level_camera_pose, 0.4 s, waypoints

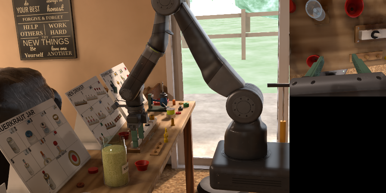R -61 520 1447, 2 100 6, 25 -7 96, 74. Base. Camera 1409, -2 23 97, 100 7 0
R485630612502600506525493596074 B500500500

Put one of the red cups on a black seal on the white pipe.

R487633592500600501526499597074
